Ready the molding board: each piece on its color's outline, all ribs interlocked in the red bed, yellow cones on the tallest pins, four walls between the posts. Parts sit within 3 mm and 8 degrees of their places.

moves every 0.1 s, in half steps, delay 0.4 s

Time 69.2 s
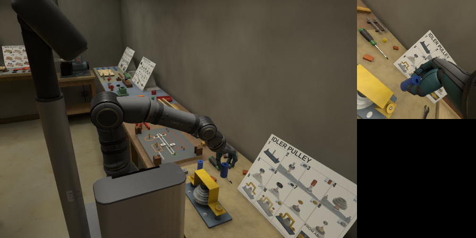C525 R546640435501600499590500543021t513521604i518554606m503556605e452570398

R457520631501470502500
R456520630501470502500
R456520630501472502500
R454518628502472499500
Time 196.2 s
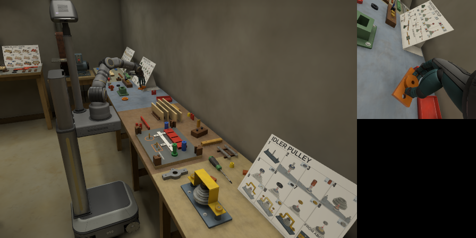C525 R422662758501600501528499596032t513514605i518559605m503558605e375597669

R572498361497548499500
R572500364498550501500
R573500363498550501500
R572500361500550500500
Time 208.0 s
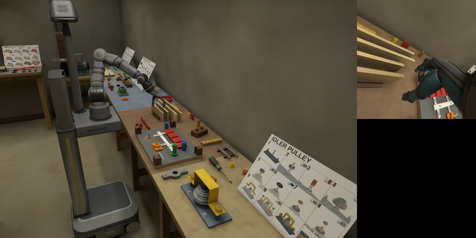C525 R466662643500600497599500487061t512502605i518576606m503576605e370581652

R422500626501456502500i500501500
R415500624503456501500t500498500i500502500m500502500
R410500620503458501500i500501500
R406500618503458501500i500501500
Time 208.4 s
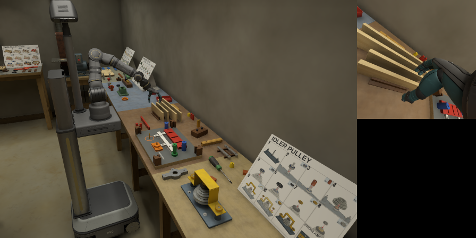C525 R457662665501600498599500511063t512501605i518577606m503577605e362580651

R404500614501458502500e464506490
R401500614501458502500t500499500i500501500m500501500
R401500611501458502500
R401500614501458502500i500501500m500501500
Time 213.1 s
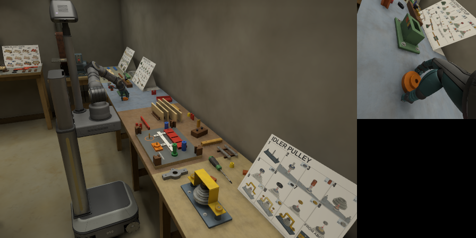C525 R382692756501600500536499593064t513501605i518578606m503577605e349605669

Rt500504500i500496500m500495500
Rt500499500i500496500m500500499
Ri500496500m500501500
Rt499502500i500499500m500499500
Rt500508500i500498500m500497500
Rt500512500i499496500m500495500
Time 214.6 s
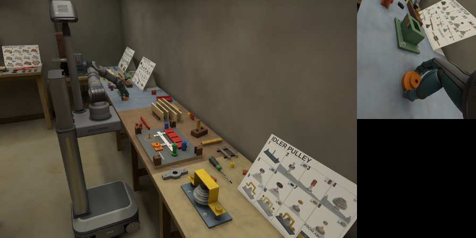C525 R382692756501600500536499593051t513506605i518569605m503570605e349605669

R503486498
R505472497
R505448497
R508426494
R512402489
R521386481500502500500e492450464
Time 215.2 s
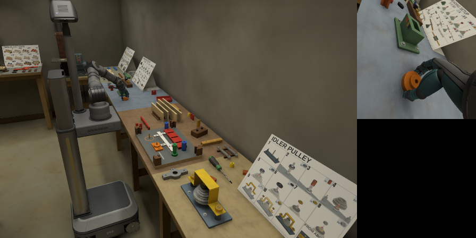C525 R382692756501600500536500593051t513506605i518569605m503570605e349605669

R536388464500510500500
R555404446500520500500
R573434423498530501500
R587460407498538501500
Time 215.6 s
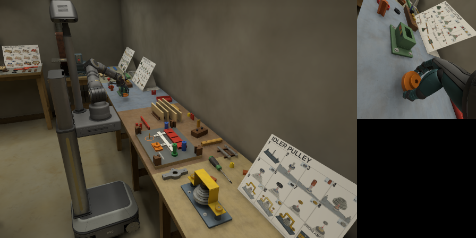C525 R383680755501600500536499593051t513506605i518569605m503570605e349600666

R597480395498544501500e490472464
R601492390500546500500
R605496387500546500500t501510499i499495500
R605498387500546500500
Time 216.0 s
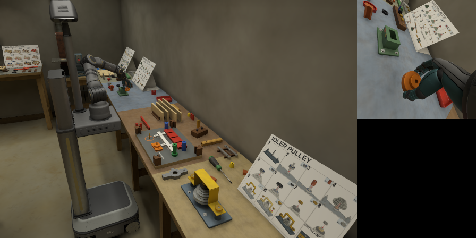C525 R390667749501600501543499590051t513506605i518569605m503570605e347592659

R605500387498546501500
R603500388498546501500e498496494
R602500387497546499500
R602498387499546498500
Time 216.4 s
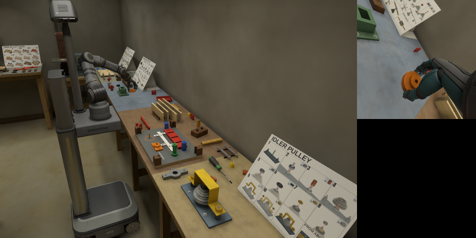C525 R407664731501600501565499576051t513507605i518569605m503570605e347587653

R605496387499546498500
R605496387500546500500
R605496387498546501500
R603498386498546501500
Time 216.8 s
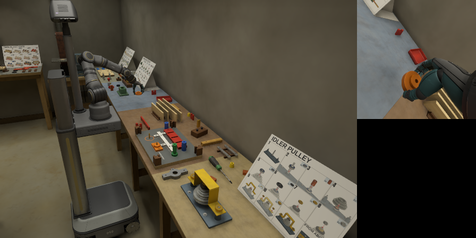C525 R422664713500600500582500558050t513507604i518570605m503570605e347585651

R600498383497546499500
R596498381499546498500e538510527
R589496379499546498500
R584494375500546500500
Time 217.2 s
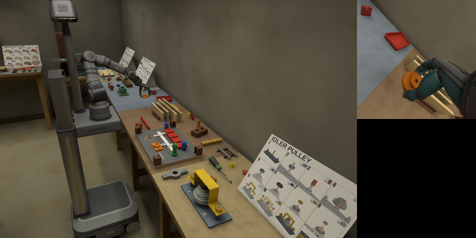C525 R438664696500600500593500536050t513507604i518570605m503570605e350585652

R574496372500546500500
R568496369500548500500
R556496365500548500500
R547498364500548500500e542516522
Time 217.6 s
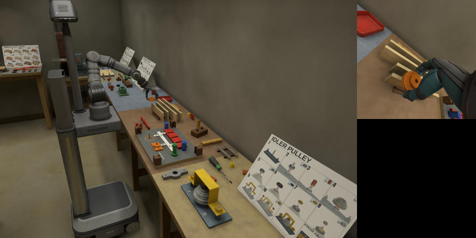C525 R453663678500600499599500512050t513507604i518570605m503570605e356586656

R538498360499548498500
R529498359497548499500
R518498357498548501500
R510498355498548501500
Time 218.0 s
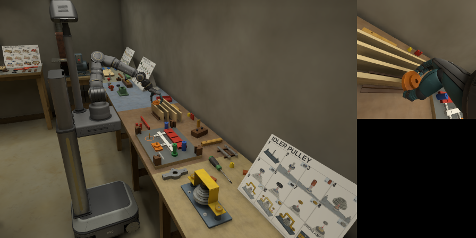C525 R463663658499600500599501486050t513507604i518570605m503570605e364586659

R500498352500548500500
R492498350499548498500
R485498350500546500500
R482496350498546501500t499509500i500494500
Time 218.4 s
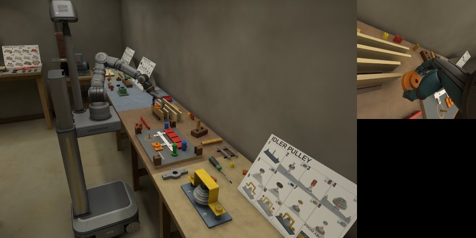C525 R467663636499600500592501462050t513507604i518570605m503570605e371589661

R480496351498546501500
R480498351498546501500
R479500357498544501500
R480504364500542500500
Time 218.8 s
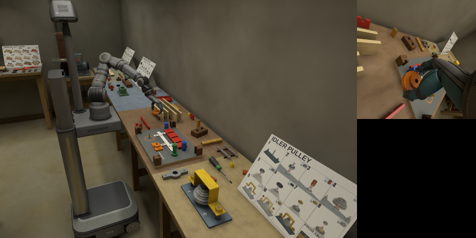C525 R466662616499600500581501442050t513507604i518570605m503570605e378589661

R481512384500538500500
R484522406499532498500
R487532431497522499500
R488540447
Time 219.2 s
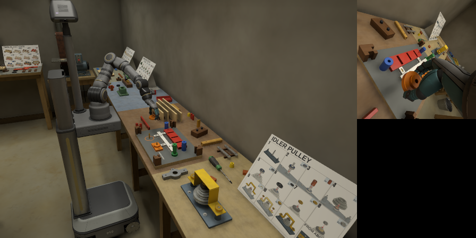C525 R463662591499600500563501422050t512507605i518569605m503570605e388588658

R490548464
R491552472
R494548480
R494540487t501509500
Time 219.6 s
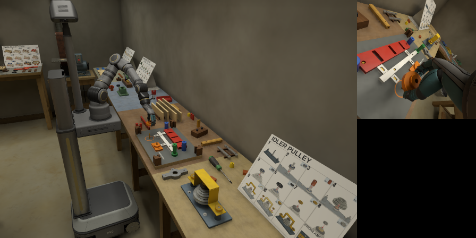C525 R460666576499600500549501413050t512507605i518569605m503570605e398589653

hold
R498512497
hold
hold
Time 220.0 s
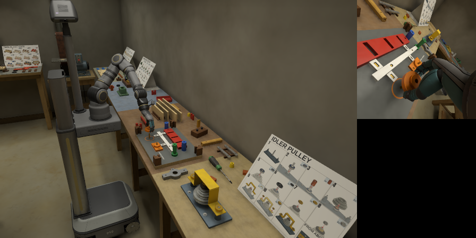C525 R459673572499600500548500412050t512507605i518569605m503570605e403588648

hold
R501506502502500496500
R501512502
R501518502502498496500
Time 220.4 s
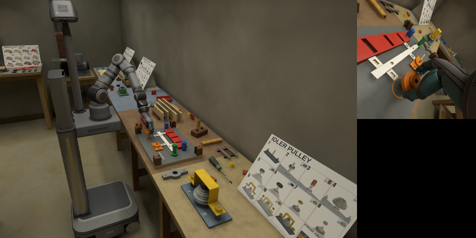C525 R458676571499600499548500412050t513507605i518569605m503570605e405587646

R500520500501498497500
R500524500
R500524500
R500526500
R500526500
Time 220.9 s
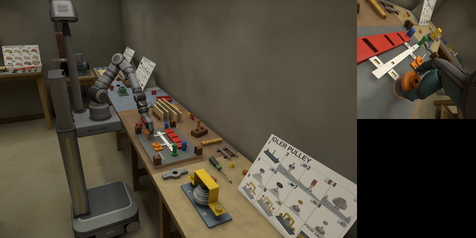C525 R458677571501600500548500412050t513507605i518569605m503570605e405586644

R500526500
R500524500
R500524500
R502520499
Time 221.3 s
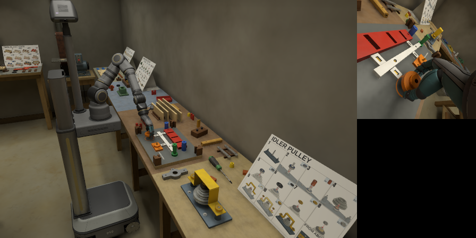C525 R458681571501600500549500413050t513507605i518569605m503570605e406586641

R502514499
hold
hold
hold
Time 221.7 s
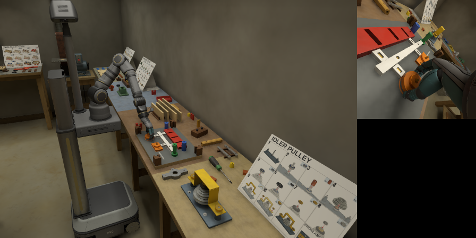C525 R458685571501600500549500413050t513507605i518569605m503570605e408586639

hold
R500500500t502510499m501497500
hold
R498502501
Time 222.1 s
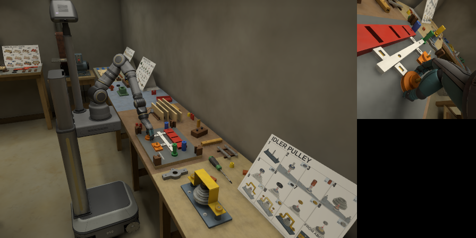C525 R458687571501600500549500413050t513507605i518569605m503570605e409586637

hold
hold
Rt500509500m500496500
hold
hold
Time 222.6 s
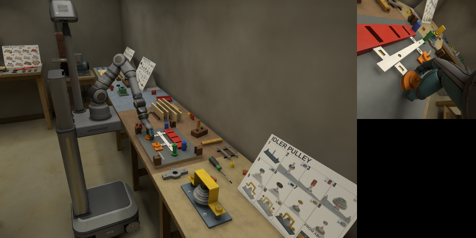C525 R458687571501600500549500413050t514507604i518569606m504570605e409586637

Rt500505500i499497500m500498500
Rt500500499i500501500m501500500
Rt500499500m500501500
Rt500499500i500502500m500502500
Rt500498500i500502500m500503500
Rt500498500i500503500m500504500
Rt500492500i500509500m500511500
Rt499493500m500513500
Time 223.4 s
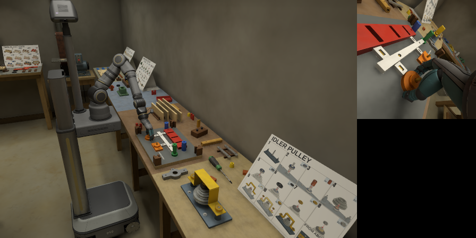C525 R458687572501600500549500413053t514505604i518571606m504570605e409585637

Rt499495500m500512500
Rm500509500
R502494499
R502482499m500502500
R502464499m500498500
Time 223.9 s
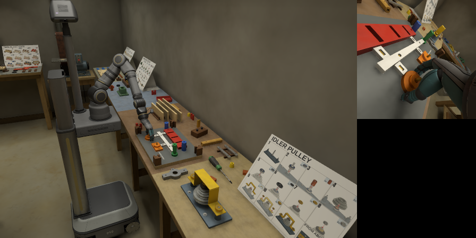C525 R458687572501600500549500413067t514499604i518578606m504578605e409585637

R500446500m500495500e475504541
R500436500m500495500
R500434500
R503446501m500498500
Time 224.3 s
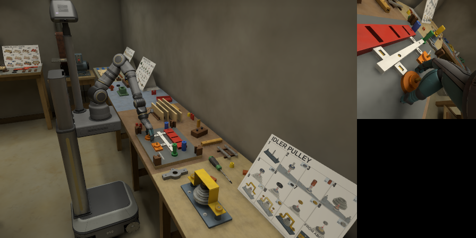C525 R458686571501600500549500413074t513497604i518580606m504587605e408585638

hold
hold
R500496500
hold
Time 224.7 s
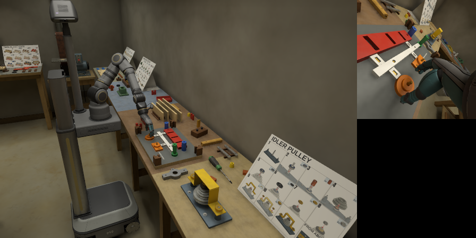C525 R458677571501600500549500413071t513497604i518580606m504582605e404586644

hold
hold
R499488506500506500500t500503500m500499500
R497478514500514500500t500508501i500497500m500497500
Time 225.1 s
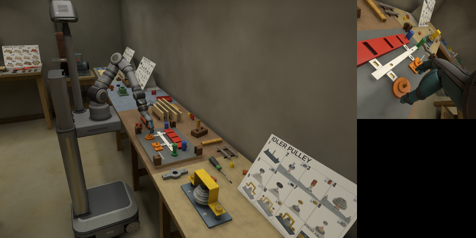C525 R458673572501600500549500413071t513497604i518580606m504581605e403586646

R492466527500522500500t500505500i500496500m500496500
R487462541501528502500t500504500i500498500m500498500
R476462557501534502500t499500500m500498500
R465468573500540500500t499504500i500496500m500495500
R454478585498544501500i500496500
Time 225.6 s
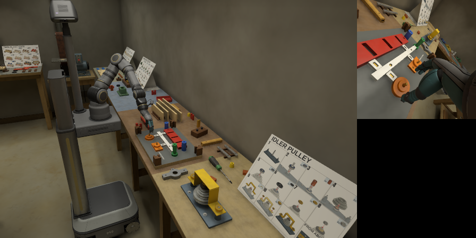C525 R458671573501600500545500411065t513501605i518579606m504579605e402587648

R445488593498546501500t500507500i500494500m500493500
R443494597499546503500t500504500i500491500
R440500597499546503500t500506500i500489500m500493500
R443506594499544503500t500509500i500490500e426574544
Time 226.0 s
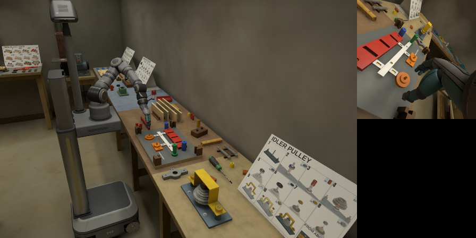C525 R455667580501600501531500405061t513503605i518577606m504577605e397597662

R447514589499544503500t500506500i500495500m500495500
R454528578501538502500t500503500i500496500m500495500
R461540563502530503500t500504500m500495500
R471552546m500495500
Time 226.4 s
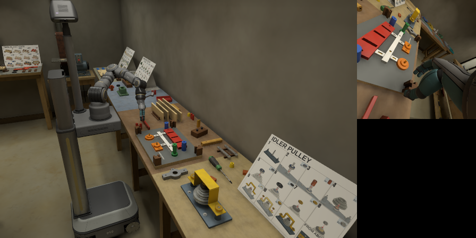C525 R445665597501600500505500400044t513510605i518566606m504568605e385610674

R479558534502510503500t500503499i500497499m500499500
R489552522501504502500t501507499i500495499m500498500
R493542515t500501500i500499500
R497526507i500501500
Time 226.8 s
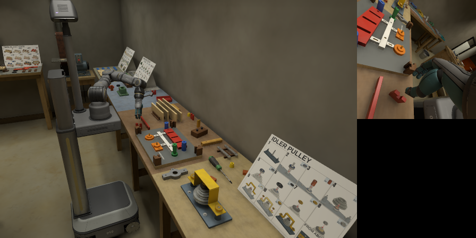C525 R438669609501600499485499401033t513516605i518561606m504562605e375620679

hold
hold
Ri500501500
hold
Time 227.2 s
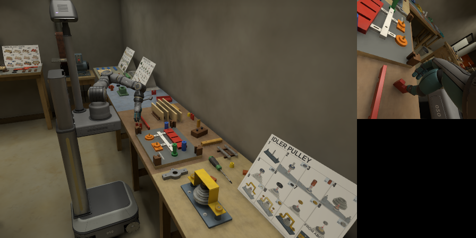C525 R435677613500600500482500402025t513521604i518558605m504560605e371623679

hold
hold
hold
R503500498
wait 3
R502510499
R502520499
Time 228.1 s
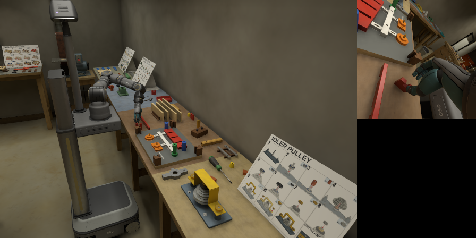C525 R435678613500600500482500402028t513519605i518560605m504560605e371623679

R502528499
R502532499
R502532499e506516501
R502532499
R502530499
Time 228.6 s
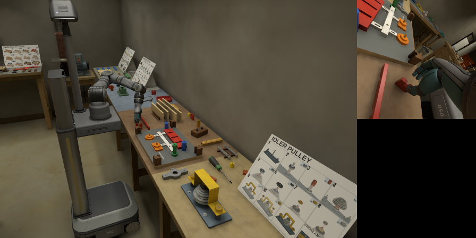C525 R435679613500600500482500402028t513519605i518560605m504560605e372623679

R502526499
R502518499
hold
hold
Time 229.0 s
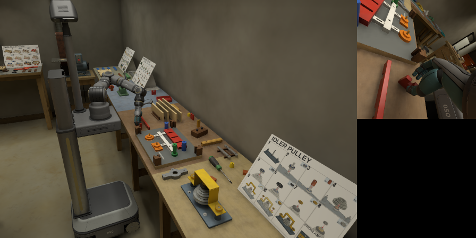C525 R436684613500600500482500402028t513519605i518560605m504560605e372625680

Rt500503500i500498500m500498500
Rt500506500i500496500m500495500
hold
R502500499t500505500i500496500m500495500
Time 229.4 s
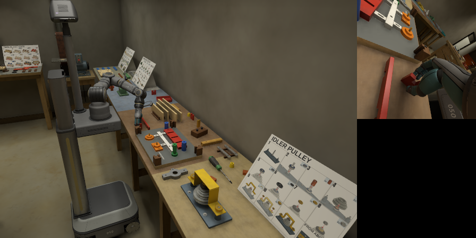C525 R436688613500600500482500402028t513519605i518560605m504560605e373626680

Rt500505500i500496500m500495500
Rt500505500i500496500m500495500
Rt500505500i500496500m500495500
Rt500505500i500496500m500495500
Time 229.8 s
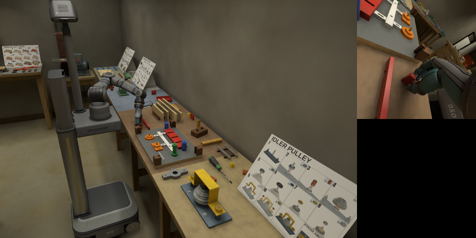C525 R436688613500600500482500402019t513524605i518556605m504556605e373626680

Rt500505500i500496500m500495500
Rt500500499i500495500m499500500
Rt500504498i500499499m500499499
Rt500509497i499497499m500498499
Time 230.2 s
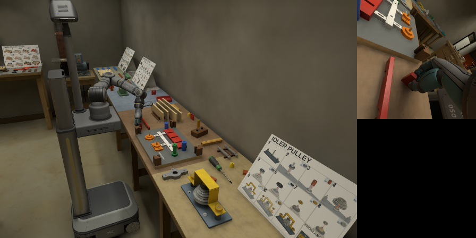C525 R436688613500600500482500402009t513529605i518552605m504550605e373626680

Rm500497499
hold
Rt501507498i500496498
hold
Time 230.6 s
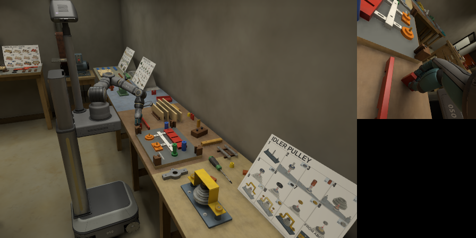C525 R436688613500600500482500402007t513529605i518550605m503549605e373626680

hold
R502486499
R502472499
R503448498
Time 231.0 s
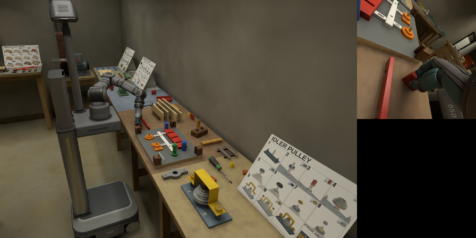C525 R436688613500600500482500402006t513531604i517551605m503549606e373626680

R506428498
R508404497
R514390493t500506498i500496499e507472495
R532390476498494501500
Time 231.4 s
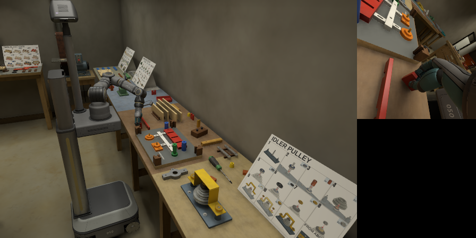C525 R436685613500600500482500402006t513531605i518550605m503549606e373626680

R556404457498486501500
R578432437497476499500
R592460422496470501500
R601480414494468499500
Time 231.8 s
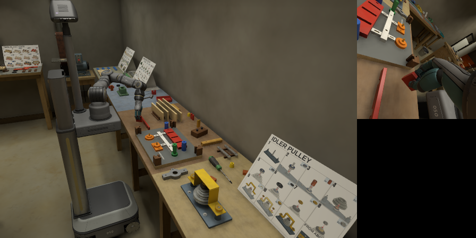C525 R437673613500600500482500402006t513531605i518550605m503549606e372622679

R604492412494466499500
R608498409496466498500
R608500409496466498500e600472441
R607500408496466498500
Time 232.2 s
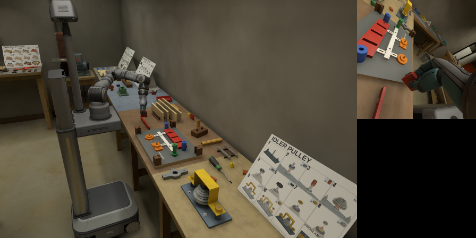C525 R446661605500600499492499400006t513531604i518550605m503549606e383616677

R608500409496466498500
R608500409496466498500
R608502409496466498500t499506498m501496498
R609500408496466498500
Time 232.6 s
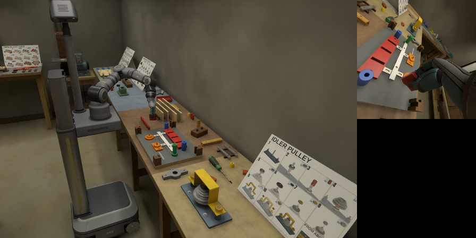C525 R464660589500600497512497401006t513531604i518550605m503549606e399610669

R608500409495466496500e573496404
R599506418495468496500
R587516429496470498500
R568528444498476497500
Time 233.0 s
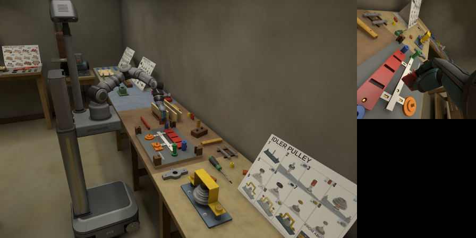C525 R479660577500600495527495404006t513531604i518550605m503549606e413606657

R554536456499482498500
R539546468
R530552477
R522556483
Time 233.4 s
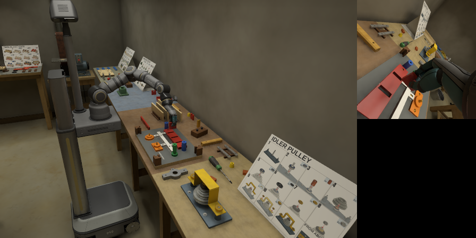C525 R496661563501600493545493411006t513531605i518550605m504549605e424606643

R515558487
R510552490
R507542495
R505526497
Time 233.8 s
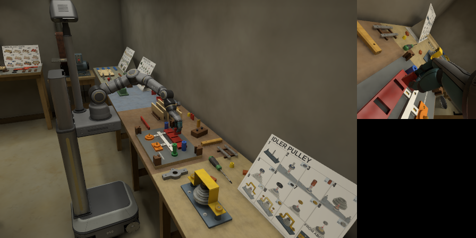C525 R502667558502600492550492414006t513531605i518550605m504549605e429610635

R502514499
hold
hold
hold
